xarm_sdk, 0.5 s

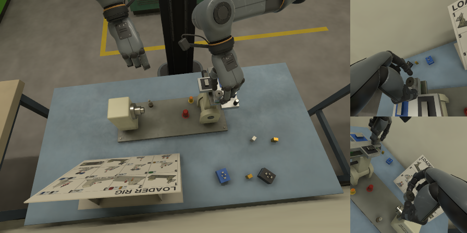R 496 -171 320, 0 0 -100, 97 26 0, 10, tips 17 28 108, 25 63 109, 6 45 64, -14 43 56. L 613 67 278, 1 0 -100, -91 -41 -1, 21, tips 17 -21 123, 26 -72 125, 6 -44 75, -13 -40 67. Base. Camera 881 -76 752, -40 -1 -92, 10 99 -5
right.set_servo_cartesian([496.5, -171.5, 320.1, 179.9, 0.1, 104.9])
right.set_gripper_position(85)
right.move_thumb(17.3, 27.8, 107.7)
right.move_index(25.4, 62.7, 108.7)
right.move_middle(5.6, 45.1, 63.9)
right.move_ring(-13.6, 43.2, 56.0)
left.set_servo_cartesian([613.1, 66.7, 278.3, -179.6, -0.3, -66.1])
left.set_gripper_position(183)
left.move_thumb(16.8, -21.0, 123.4)
left.move_index(25.8, -72.1, 124.9)
left.move_middle(5.6, -44.1, 74.6)
left.move_ring(-13.1, -40.1, 66.5)
base.move(0.0, 0.0, 0.0)

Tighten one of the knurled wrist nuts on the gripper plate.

right.set_servo_cartesian([496.2, -170.8, 320.4, 179.8, 0.1, 104.9])
right.set_gripper_position(0)
right.move_thumb(18.2, 31.9, 106.3)
right.move_index(25.4, 57.2, 106.3)
right.move_ring(-13.4, 42.8, 56.4)
left.set_servo_cartesian([612.8, 67.7, 278.1, -179.6, 0.2, -65.6])
left.set_gripper_position(127)
left.move_thumb(16.8, -25.1, 123.4)
left.move_index(25.8, -67.1, 124.8)
left.move_middle(5.6, -44.0, 74.1)
left.move_ring(-13.3, -40.2, 65.9)
